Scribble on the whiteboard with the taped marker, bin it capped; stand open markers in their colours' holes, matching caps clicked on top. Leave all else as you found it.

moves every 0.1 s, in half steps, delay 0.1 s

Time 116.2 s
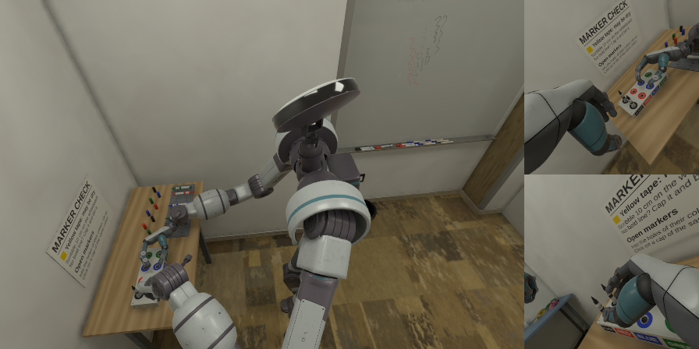C544 R367783413519531407405483475030t521533653i534584655m509584654e485773515 L397754361500600500596500471040t521472653i534412654m509412654e502733277

R504492576520474522500
R503492574520474522500
R502490572519474521500
R505492573521474520500
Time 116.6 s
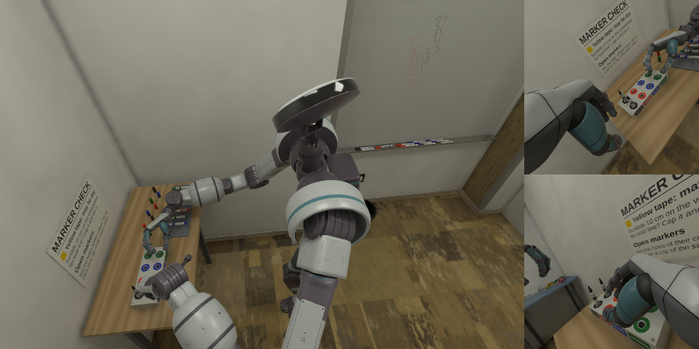C544 R368782429528549417415473455030t521533653i534583655m509584654e480766525 L397754361500600500596500471040t521472653i534412654m509412654e502733277

R505492573521474522500
R505492573521474522500
R505492573521474522500
R507492572521474520500e479458538
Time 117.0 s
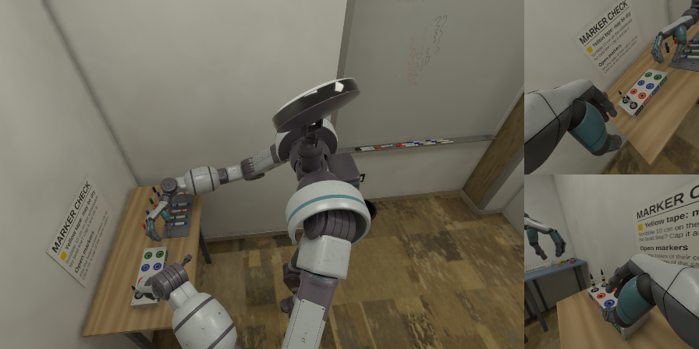C544 R370782446532565432430468436030t521533653i534583655m509584654e476758533 L397754361500600500596500471040t521472653i534412654m509412654e502733277

R506492571519474521500e480458538
R507492572520474522500
R509494572521474522500
R506492571521474522500
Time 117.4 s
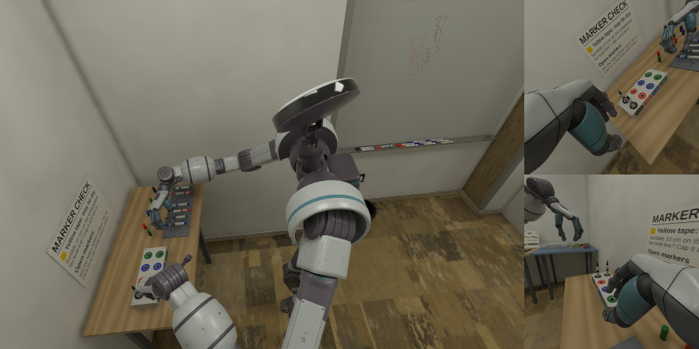C544 R371781462531580448449469420030t521533653i534583655m509584654e472750541 L397754361500600500596500471040t521472653i534412654m509412654e502733277

R507492572521474520500
R509492572521476520500
R509494572521476522500
R508496570521474522500
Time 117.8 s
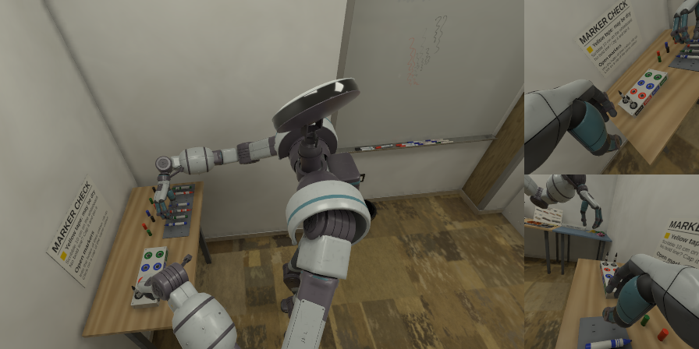C544 R372780478525591467469475408030t521533653i534583655m509584654e471743548 L397754361500600500596500471040t521472653i534412654m509412654e502733277

R508496570521474520500
R509498572521476520500
R509510567521476520500
R511524560521476520500
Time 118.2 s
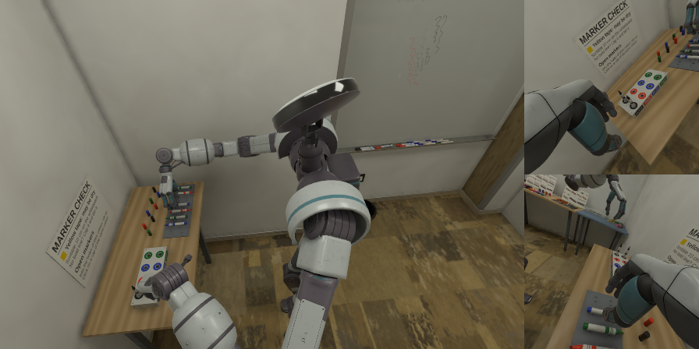C544 R374779495513598485490486401030t521533653i534583655m509584654e472737555 L397754361500600500596500471040t521472653i534412654m509412654e502733277

R507534540518478519500
R505532517514484514500e506494510
R501522502507492508500e501496504
R499510498
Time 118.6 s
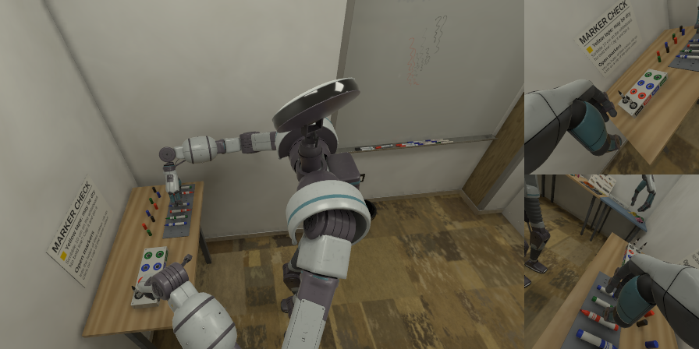C544 R375786504501600498507498400030t521533653i534583655m509584654e475735559 L397754361500600500596500471040t521472653i534412654m509412654e502733277

R500502500
hold
hold
hold
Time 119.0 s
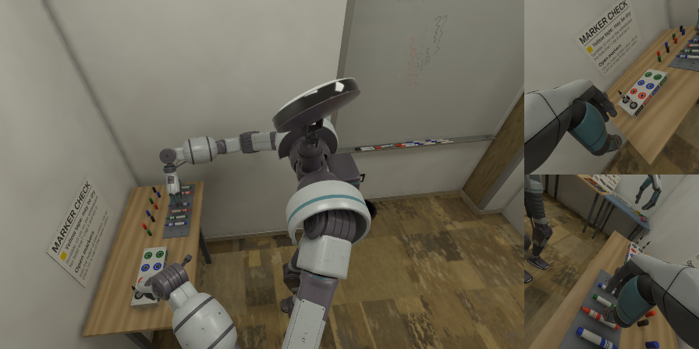C544 R375787504500600500508500400030t521533653i534583655m509584654e475734559 L397754361500600500596500471040t521472653i534412654m509412654e502733277

R498528505t501502500i500498500m500498500
R495556510m500499500
R494572511502498499500t501506499i499497499m500498499
R493570509t500501500i500499500m501500500
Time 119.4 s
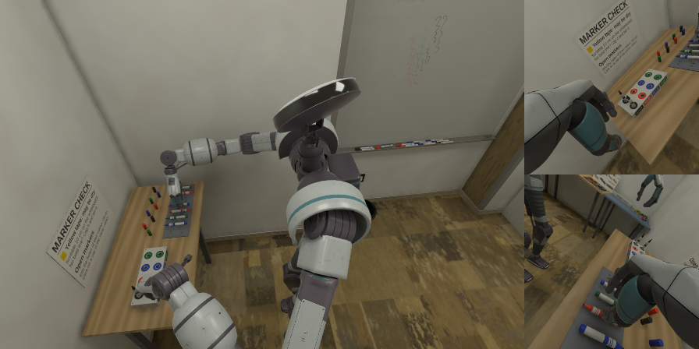C544 R375793505500600499508499400027t521534653i534582655m509582654e475736557 L397754361500600500596500471040t521472653i534412654m509412654e502733277

R498562505t500499500m500499500
R501550502
R500532500m500499500
R502522499
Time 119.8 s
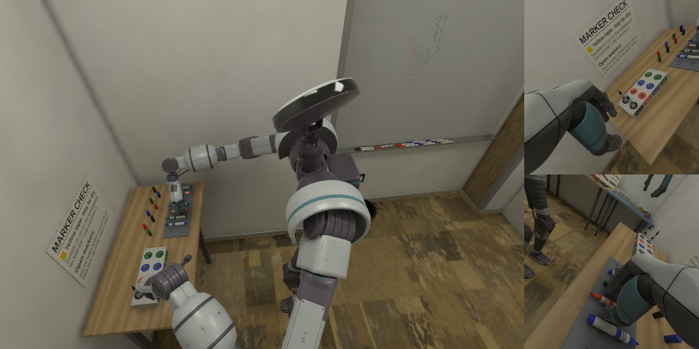C544 R373806507500600500508500400026t521535653i534581655m509582654e474740553 L397754361500600500596500471040t521472653i534412654m509412654e502733277

hold
R500506500500500500500
Rm500502501
hold
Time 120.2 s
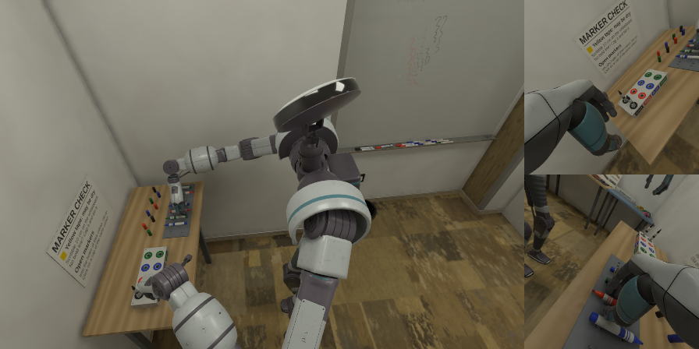C544 R374809507500600500508500400025t522535653i534581655m509580654e474741553 L397754361500600500596500471040t521472653i534412654m509412654e502733277

Rt500501500i500498500m500500501
Rt500504500i500495500m500496501
Ri500495500
Rt500505500i500495500m500495500
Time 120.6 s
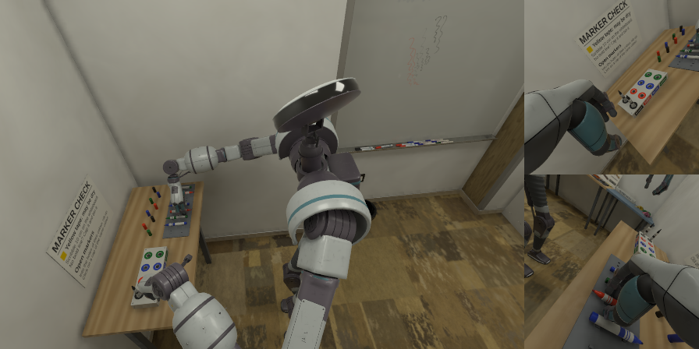C544 R373809507500600500508500400022t522535653i534578655m509578655e474741553 L397754361500600500596500471040t521472653i534412654m509412654e502733277

Rt500505500m500499500
Rt500505500i499500500
Rt500505500
Rt500506500
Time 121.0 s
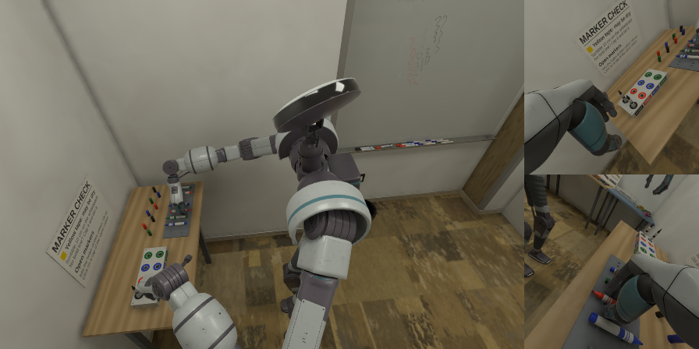C544 R373809507500600500508500400017t522539654i534576655m509576655e474741553 L397754361500600500596500471040t521472653i534412654m509412654e502733277

Rt500507499
Rt500507499m500499499
Rt500507499
Rt500501499i500499499m500498499
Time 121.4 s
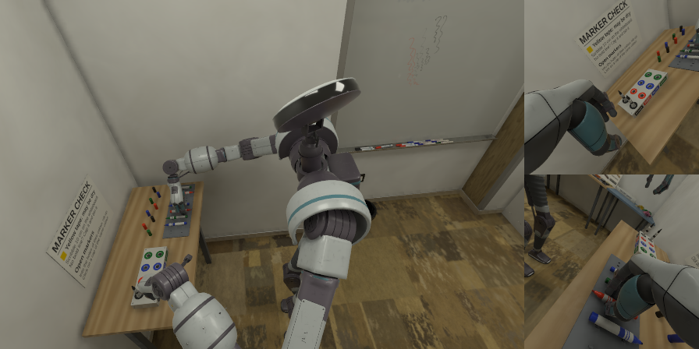C544 R373809507500600500508500400013t522544654i533577655m509577655e474741553 L397754361500600500596500471040t521472653i534412654m509412654e502733277

R502504499t500507498i500496499m500496499
Rt501513496i499493498m500493498
Rt502517495i499491498m499492497
hold
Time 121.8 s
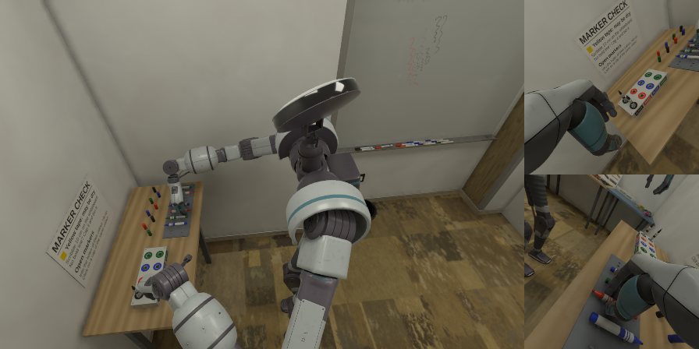C544 R374809507500600500508500400010t521545653i533575654m509575655e474741553 L397754361500600500596500471040t521472653i534412654m509412654e502733277

Rm499492497
hold
R500500500
R500496500
R500490500
R500484500
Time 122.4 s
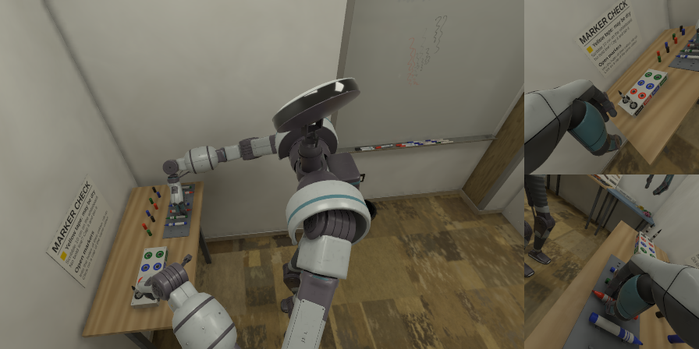C544 R374808507500600500508500400009t521545653i533575655m509575655e475741553 L397754361500600500596500471040t521472653i534412654m509412654e502733277

R500480500
R500478500
R500484500
hold
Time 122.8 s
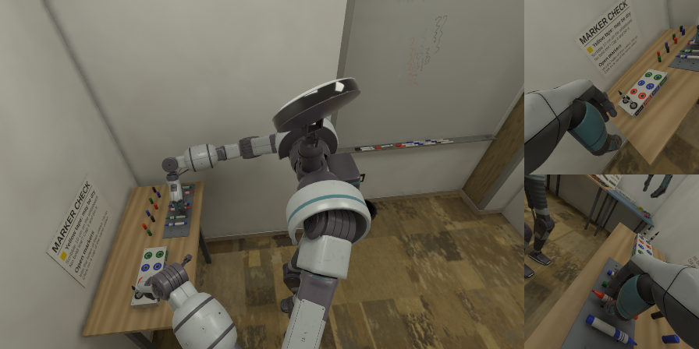C544 R374804507500600500508500400009t521545653i533575655m509575655e475740554 L397754361500600500596500471040t521472653i534412654m509412654e502733277

hold
hold
R500478500497504497500
R498452501493508492500t502513496i499494498m500494498
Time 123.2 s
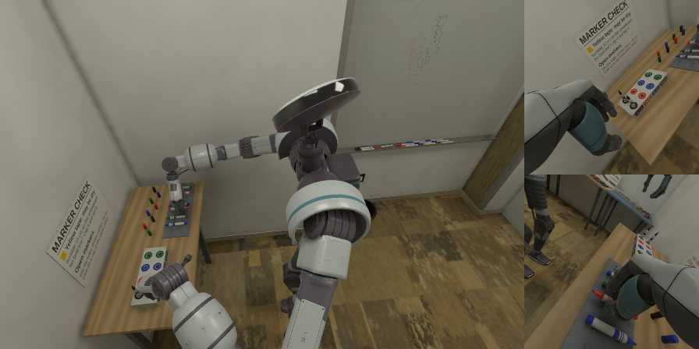C544 R374803507500600500508500400009t521545653i533575655m509575655e475739554 L397754361500600500596500471040t521472653i534412654m509412654e502733277

R496432500486514486500t501512496
R495428493481520479500t501511497i499495499m500495498e487484505
R491434478480522476500t501510497
R485442461478522476500
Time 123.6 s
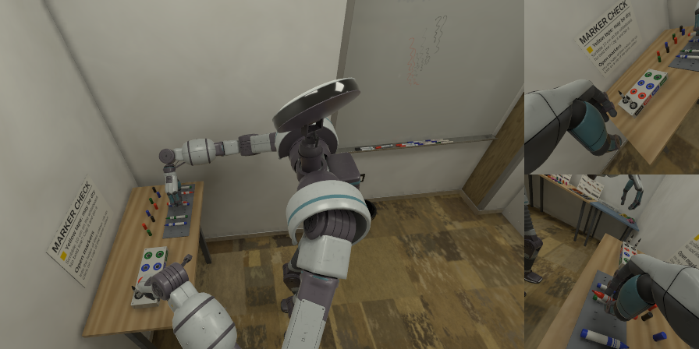C544 R373788505511599488495489401009t521545653i533575655m509575655e473737556 L397754361500600500596500471040t521472653i534412654m509412654e502733277

R483458445478522476500t501509497i500496498m499496498
R481472434479522478500
R481486430479524478500
R481494428479524478500
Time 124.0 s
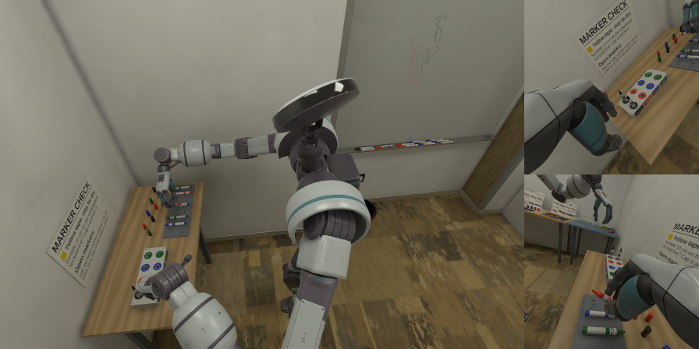C544 R370779492524592470476476406010t521545653i534575654m509575655e469738551 L397754361500600500596500471040t521472653i534412654m509412654e502733277

R481498428479522478500
R481498428479522478500
R481500428479524478500e498526467
R482502427479524478500e501526470
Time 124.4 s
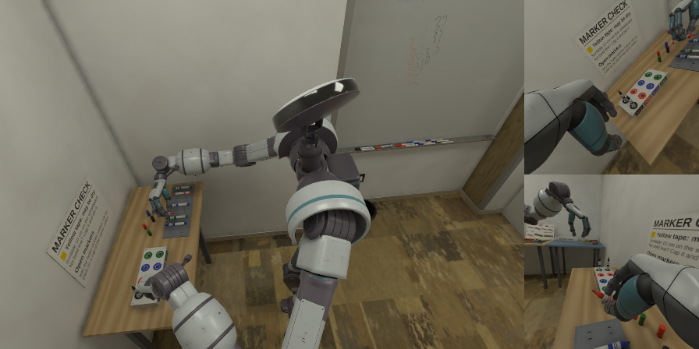C544 R366778475533581451456468416010t521545653i534575654m509575655e466744542 L397754361500600500596500471040t521472653i534412654m509412654e502733277

R482500427479524478500
R484502427479524478500
R484502427479524478500
R482500427479524478500
